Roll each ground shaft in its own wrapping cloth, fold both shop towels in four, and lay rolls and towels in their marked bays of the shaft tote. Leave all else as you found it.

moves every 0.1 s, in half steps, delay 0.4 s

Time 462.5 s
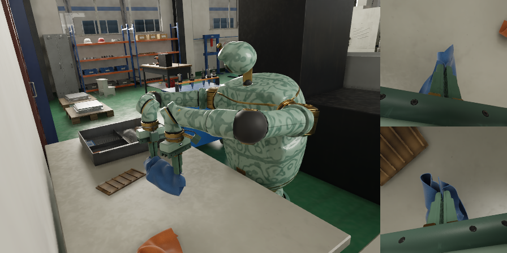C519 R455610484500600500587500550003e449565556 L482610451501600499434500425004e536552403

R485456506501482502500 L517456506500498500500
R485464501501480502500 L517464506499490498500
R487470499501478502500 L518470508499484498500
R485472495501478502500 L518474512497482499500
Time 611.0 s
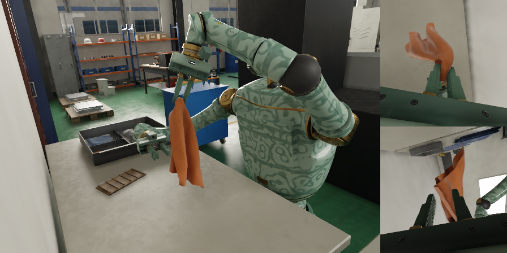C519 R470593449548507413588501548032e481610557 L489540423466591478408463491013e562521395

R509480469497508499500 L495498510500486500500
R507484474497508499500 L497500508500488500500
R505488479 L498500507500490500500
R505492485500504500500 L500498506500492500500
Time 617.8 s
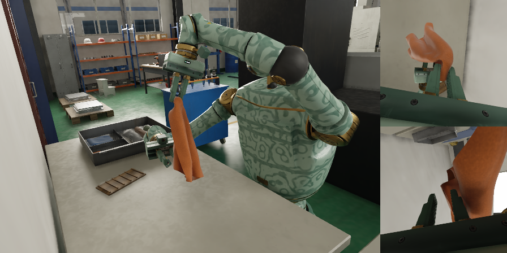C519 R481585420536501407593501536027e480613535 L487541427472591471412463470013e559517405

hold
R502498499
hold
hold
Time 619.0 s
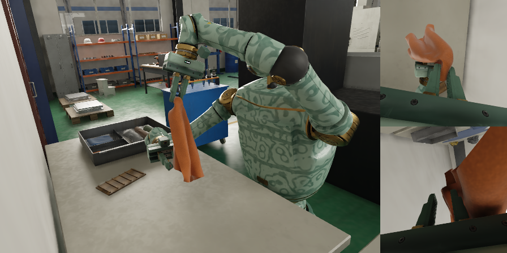C519 R483585415536501407593501536027e480612531 L487541427472591471412463470013e559517405

hold
hold
hold
hold
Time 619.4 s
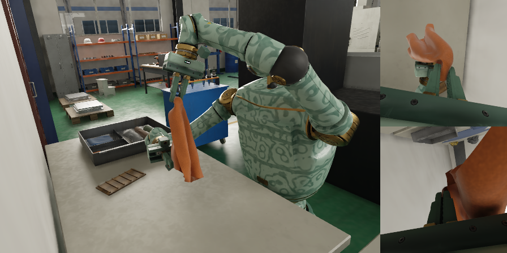C519 R483585414536501407593501536002e480612531 L487541427472591471412463470013e559517405

hold
hold
hold
hold
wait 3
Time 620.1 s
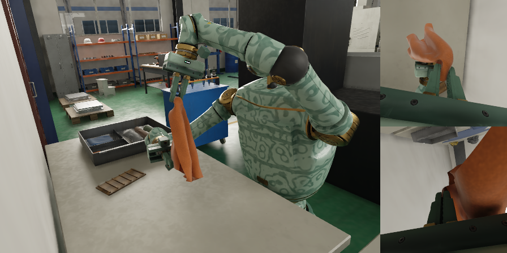C519 R483585414536501407593501536002e480612531 L487541427472591471412463470013e559517405

hold
R500494504505500502500 L508498493503500501500
R498490511510498505500 L514498482505500502500
R498484516516498507500 L523498470508500503500
R496482519521496509500 L527500464510502503500
R498478522525494510500 L530500461511502502500
R497478525528494511500 L530500461513500501500
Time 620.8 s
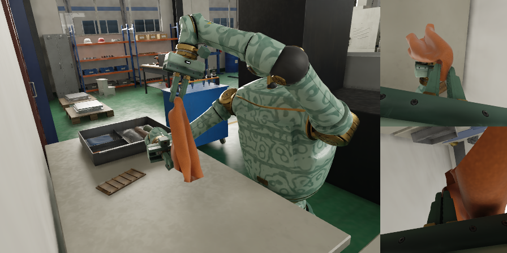C519 R483585415535502407593501535002e479611531 L487541427471591471412463470013e560517405

R497476525528496511500 L528500461514500503500
R496474523526496511500 L524502467512502504500
R497474520526496511500 L522502472512502504500
R497476520527496513500 L520504475512502504500
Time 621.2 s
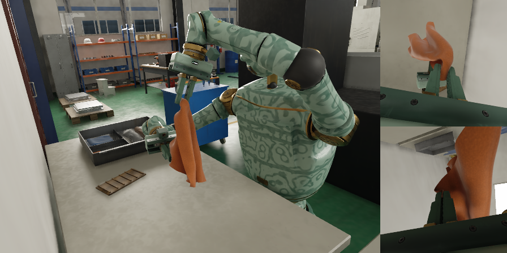C519 R482581419537517409592501538002e474602534 L492541419469592478413463469013e565519395

R497476520527496513500 L521506477514500503500
R499474520527496513500 L519508478514500503500
R498474518527496513500 L518512480514502503500
R498474518527496513500 L517514483514502503500
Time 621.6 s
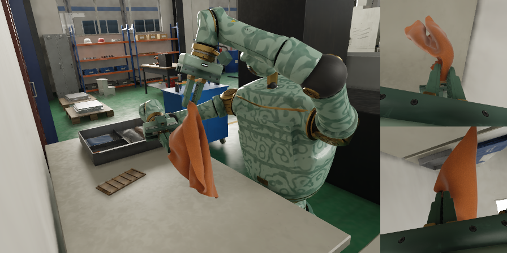C519 R481576423538537415591500541002e469588534 L497541412466593487413464466013e571522385

R498474518527498513500 L516514485512502504500
R499474520527498513500 L513516489512502504500
R498476518527496513500 L510516492514502503500
R499476515527496513500 L507518495514500503500
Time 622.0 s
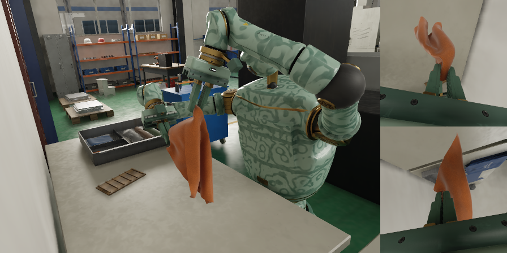C519 R480571427535556425590501543002e467574532 L500543407464593496414465463013e577527377

R500474517527498513500 L504518499515500505500
R500474517525498514500 L501520504515502505500
R498474518525498514500 L501522508517502504500
R499474515525496514500 L499524509517502504500
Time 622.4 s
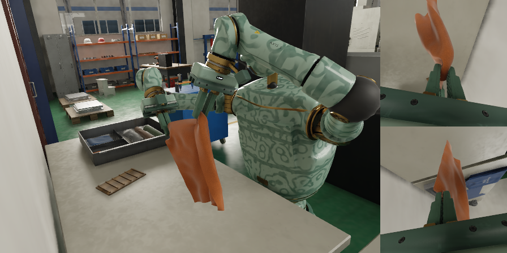C519 R480567431531572438589501545002e467561529 L503547405461592506414466461013e581533372

R499472515525496516500 L499526509517502504500
R499472515525498516500 L499528509517502504500
R499474515527498515500 L499528509517502504500
R499476515527498513500 L499526509517502504500
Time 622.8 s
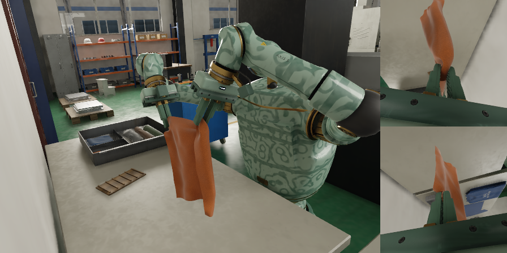C519 R479561435524585453588500547002e471548524 L503551405458589516415468457013e583539367

R499476515525498514500 L497528510517502506500
R499476515525498514500 L498526511517502506500
R499476515525496516500 L498524511515502505500
R501478515525496516500 L496520512517502504500
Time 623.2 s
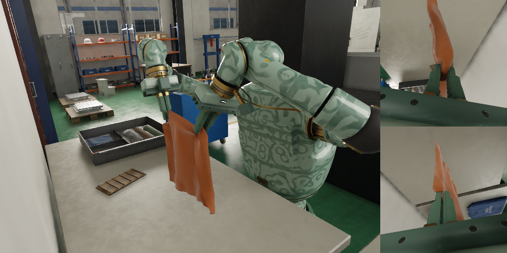C519 R479556438516594471587500549002e477535519 L503557407456586527416471455013e584546364

R501480515525498516500 L495518515517502504500
R499480513525498516500 L492518518517502506500
R501480515525498516500 L490516523517500506500
R501482515525498516500 L489516526517502504500
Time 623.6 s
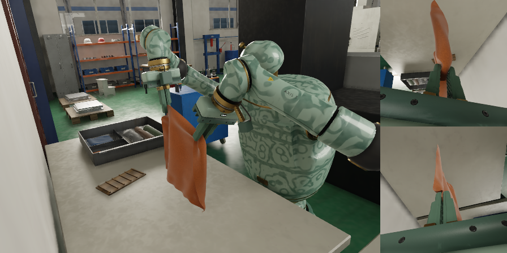C519 R478551441507599489586500551002e485525513 L502563409453580538416473453013e586554361

R501482515525498516500 L487514528517502504500
R501484513523498515500 L486514529517502504500
R502484510520498514500 L485512527515500505500
R501488508518498512500 L489510526513500506500
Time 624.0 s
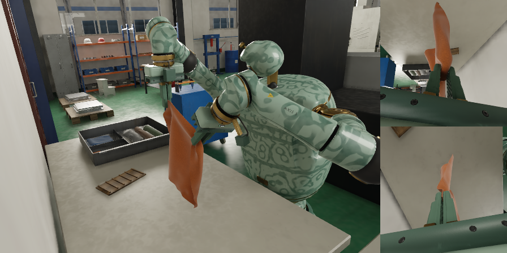C519 R478547444496600507585500552002e495517506 L500567412451573548416477450013e587560360

R501490508514498509500 L493506520510502505500
R500494506511498506500 L495504515507502502500
R501496504506500504500 L497502508
hold
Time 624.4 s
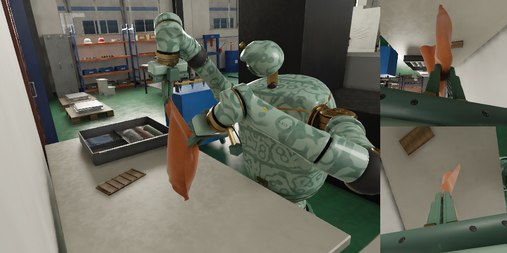C519 R478544446486596524585500553002e505513500 L497570418450565557417480449013e585566360

hold
hold
hold
hold
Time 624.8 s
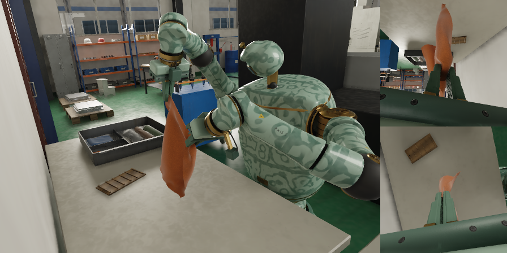C519 R478543447480593531584500554002e510512496 L496571421449561561416481448013e584569360

hold
hold
hold
hold
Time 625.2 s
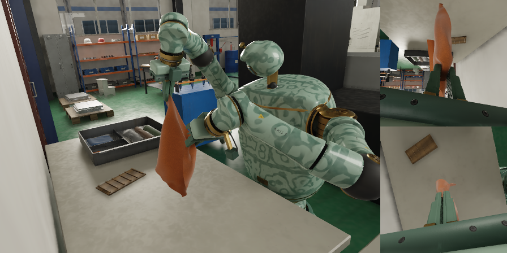C519 R478543447480593531584500554002e510512496 L496571421449561560416481448013e584569360

hold
hold
hold
hold
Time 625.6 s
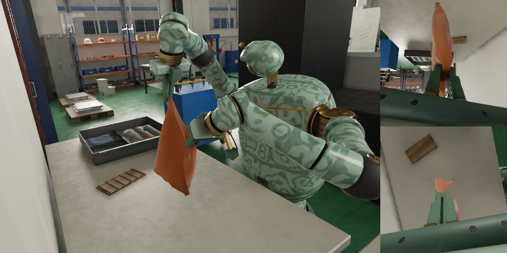C519 R478543447480593531584500554002e510512496 L496571421449561560416481448013e584569360

hold
hold
hold
hold
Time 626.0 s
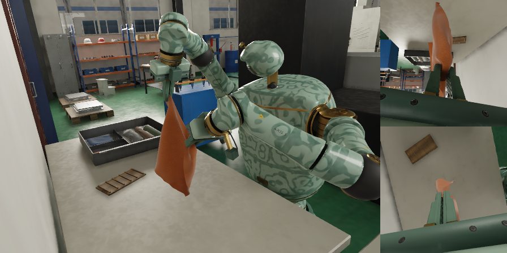C519 R478543447480593531584500554002e510512496 L496571421449561560416481448013e584569360

hold
R499498503503500501500 L507492495503500501525
R498498505505498502500 L513486489505500502500
R500496506507498506500 L520486479508500503500
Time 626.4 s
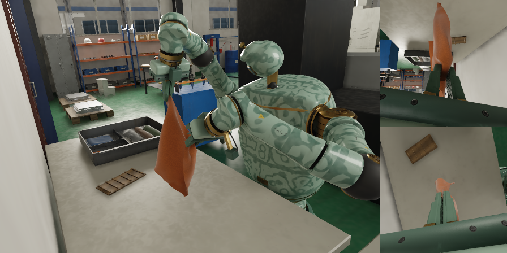C519 R478543447480593531584500554002e510512496 L496571421449561560416481448013e584569360

R500496506509500507500 L524492474510500505500
R500496506509500507500 L530502467515502505500
R500496504508500505500 L532510460517502506500
R500496506508500505500 L529516463519502505500
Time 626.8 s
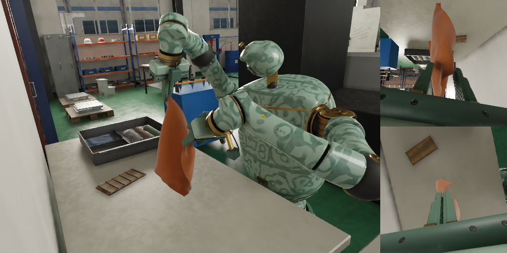C519 R478543448480592533584499554002e511512496 L497570420449560562417482448038e585569360

R500496506508500505500 L522520472519502505500
R500496504508500503500 L515524483522502507500
R501498502505500502500 L511526489522502507500
R501498502503500503500 L510530492522502507500
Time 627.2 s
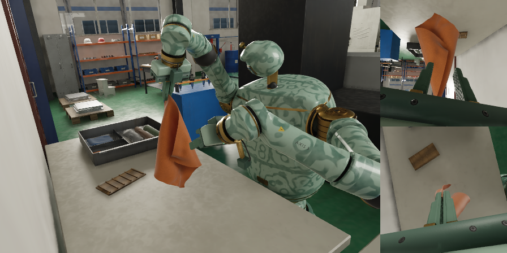C519 R478542449475589539584500554002e514512494 L502570413447551567417484447038e594574358

R500498504503500503500 L509534495522502507500
R499498503503500503500 L507540497524502508500
R501500502503500503500 L507546495524504508500
R501500502503500503500 L507550495522504507500e510568522
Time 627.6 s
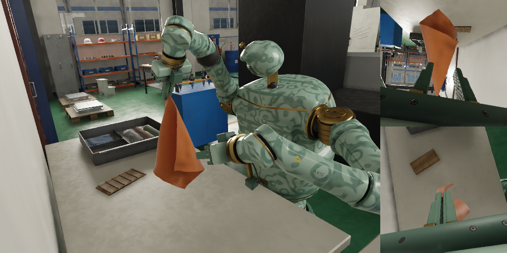C519 R478542449473586543584499554002e516512492 L506575408446538575417489446038e602582357

R501498502503498503500 L506552498522502507500e505580530
R501498502503500503500 L503550501519502505500e502578533
R501500502503500503500 L503544501517502504500e500564532
R501500502503500501500 L501534502512502504500e500548528
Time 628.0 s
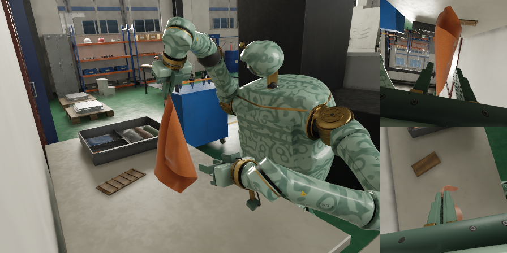C519 R477542450471584545584500554002e517512491 L507583407446522581416493446038e607592359

L501524502510500503500e500534522
L501514502
hold
hold
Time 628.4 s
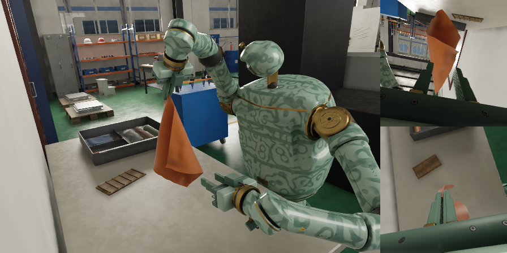C519 R477542450470583547584500554002e518512490 L508594406446508584416498446038e608608366

hold
hold
hold
hold
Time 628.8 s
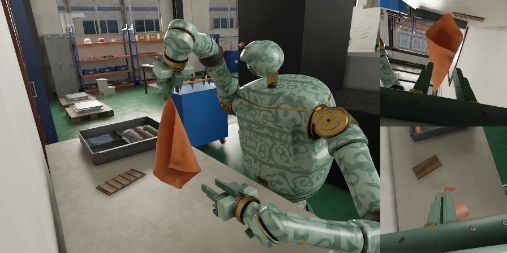C519 R477542450470582548584500554002e518512490 L508597406446504584416499446038e608612369

hold
hold
hold
hold
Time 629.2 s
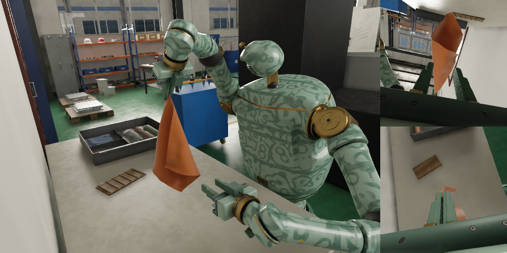C519 R477542450470582548584500554002e518512490 L508597406446504584416499446038e608612369

hold
hold
hold
hold
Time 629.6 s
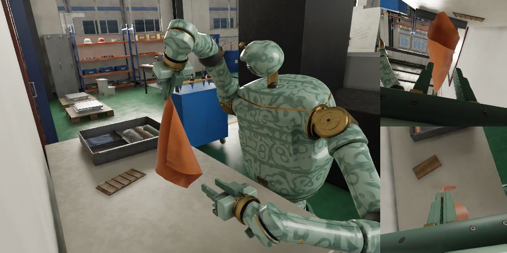C519 R477542450470582548584500554002e518512490 L508597406446504584416499446038e608612369

hold
hold
hold
hold
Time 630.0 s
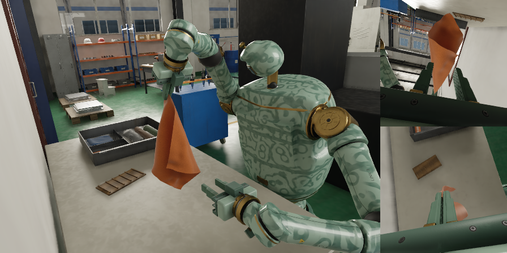C519 R477542450470582548584500554002e518512490 L508597406446504584416499446038e608612369

hold
hold
hold
hold
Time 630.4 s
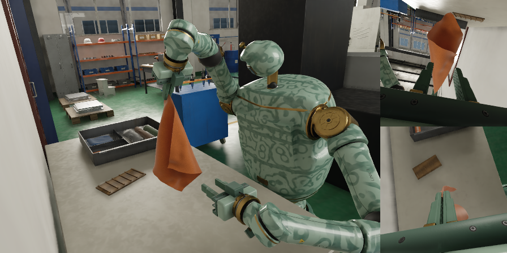C519 R477542450470582548584500554002e518512490 L508597406446504584416499446038e608612369

hold
hold
hold
hold
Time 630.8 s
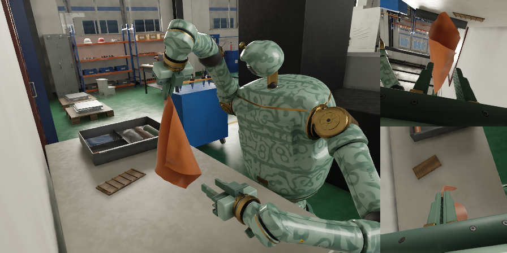C519 R477542450470582548584500554002e518512490 L508597406446504584416499446038e608612369

hold
hold
hold
hold
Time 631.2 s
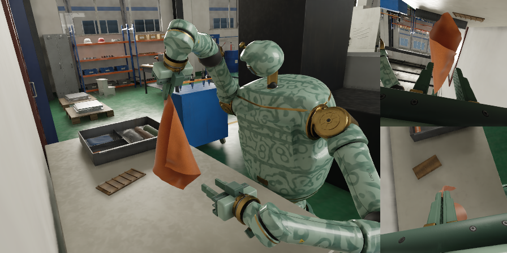C519 R477542450470582548584500554002e518512490 L508597406446504584416499446038e608612369

hold
hold
hold
hold
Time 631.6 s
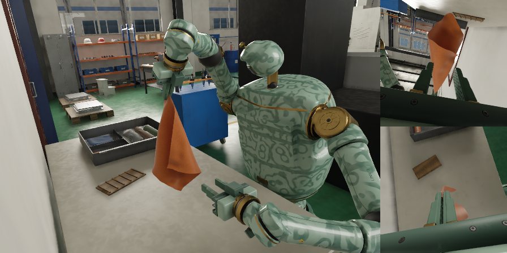C519 R477542450470582548584500554002e518512490 L508597406446504584416499446038e608612369

hold
hold
hold
hold
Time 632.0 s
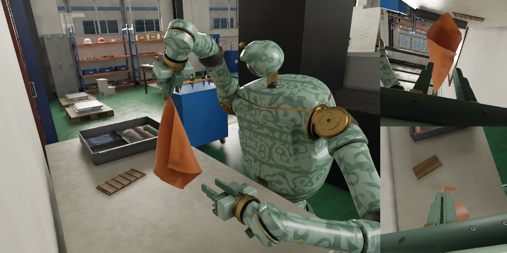C519 R477542450470582548584500554002e518512490 L508597406446504584416499446038e608612369

hold
hold
hold
hold
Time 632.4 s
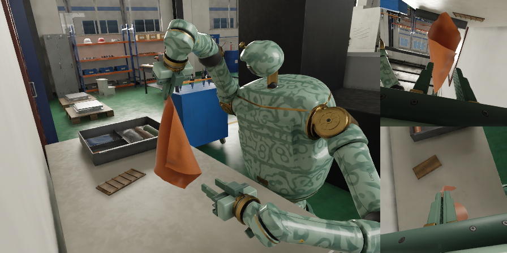C519 R477542450470582548584500554002e518512490 L508597406446504584416499446038e608612369

hold
hold
hold
hold
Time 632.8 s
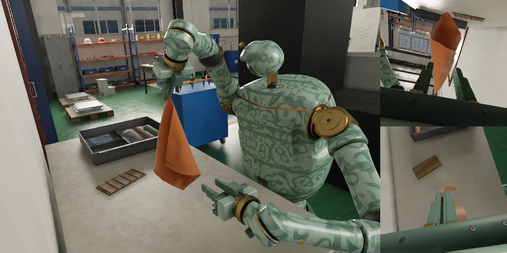C519 R477542450470582548584500554002e518512490 L508597406446504584416499446038e608612369

hold
hold
hold
hold
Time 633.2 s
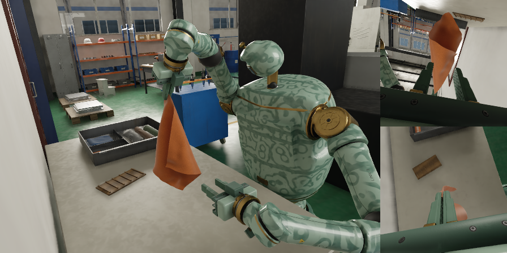C519 R477542450470582548584500554002e518512490 L508597406446504584416499446038e608612369

hold
R500498500500496500500 L501498502500502500494
R499498498500490500500 Le494510507
R497498499500486500500 L500498504
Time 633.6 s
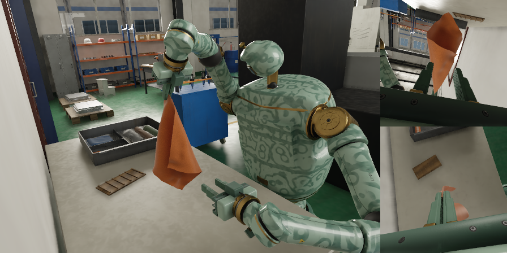C519 R477542450470582548584500554002e518512490 L508597406446504584416499446038e608612369

R496498500500484500500 Le495512508
R496498500500480500500 L500498504
R497500497501478502500 L500500504497500499500
R497498497501478502500 L500498504
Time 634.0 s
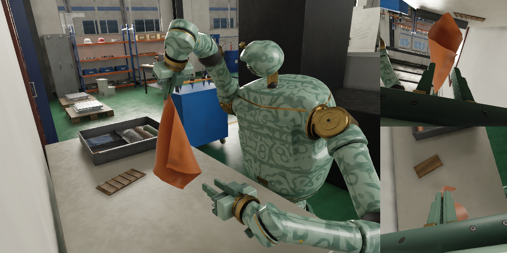C519 R477542449468582546582500558002e518512491 L508597406447504585415499447032e607613369

R495498498500478500500 L500498504499502498500
R495498498500478500500 L500498506
R495500498500478500500 L498498507
R497500497500478500500 L498498507498500501500
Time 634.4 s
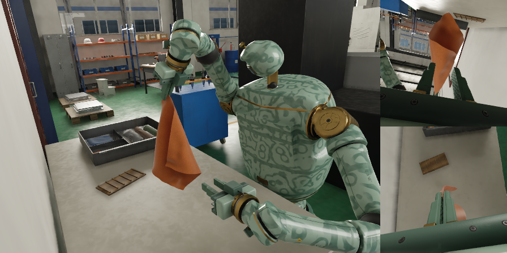C519 R476542449461582542573500569002e515510495 L508597407447505585415499447032e607614370

R497498497500478500500 L498498507
R495498498500478500500 L499498509497502499500
R496500500499478498500 L499498509
R496500500499478498500 L499498509
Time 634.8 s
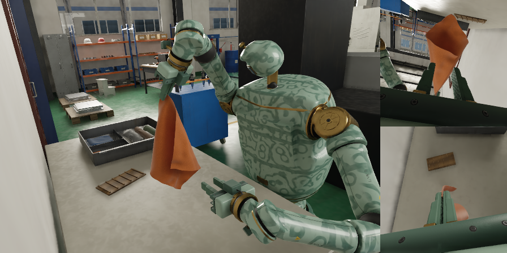C519 R475542448454582535561500580002e513509499 L507597408448506585415500448032e606614370

R495498498498478501500 L499498509
R497498497498478501500 L500498511497500499500
R497498497500478500500 L498498511497502499500
R495500498500478500500 L498498511
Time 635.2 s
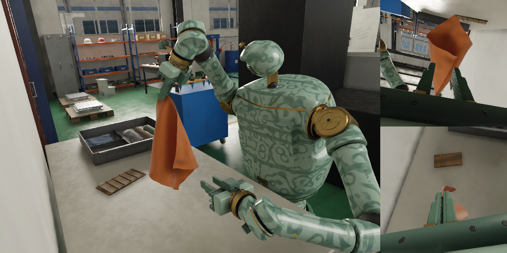C519 R474542447450582527547499588002e510508503 L507597410449507586414499449032e605613370

R495500498500476500500 L497498510
R495498498500478500500 L498496511
R497498497500478500500 L498496511497500499500
R495498498500478500500 L498496511
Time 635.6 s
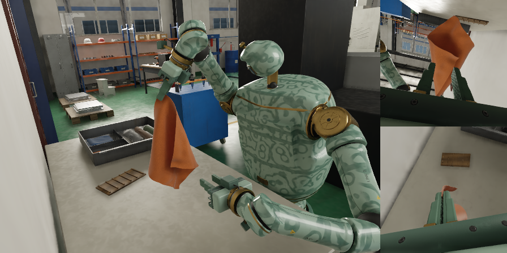C519 R473542447446582519532500595002e507507508 L507597412449508586414499449032e604613370

R495498498500478500500e477508519 L498498511499502498500
R495498498500478500500 L499498513
R495500498500478500500 L499496513
R497500497500478500500 L499496515498500501500
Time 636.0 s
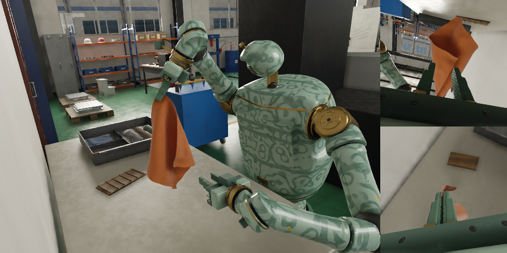C519 R471542446444582510517500599002e503508512 L506596414450509586414499449032e603613370

R497498499500478500500 L497496514
R497498497500478500500 L497498514497502499500
R495498498500478500500 L497498514
R495500498500478500500 L497496514
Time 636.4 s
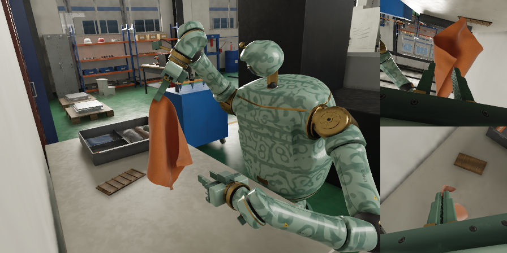C519 R470542445443582501500499600002e499509516 L505596417450510586413500450032e602613370

R495500498498478501500 L497496514
R497500497500476500500 L499496515497500499500
R495498498500476500500 L499498515
R497498497500478500500 L497498514
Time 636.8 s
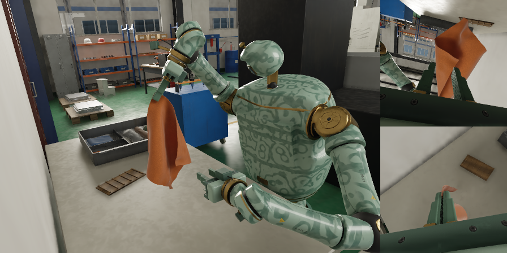C519 R469542444443582492485499599002e496510519 L505596419451511587413499451032e601613370

R497498497499480498500 L498496516500502500500
R497500497500480500500 L497496514
R497500499498482501500 L498496511
R498498501498488501500 L499498509499500498500
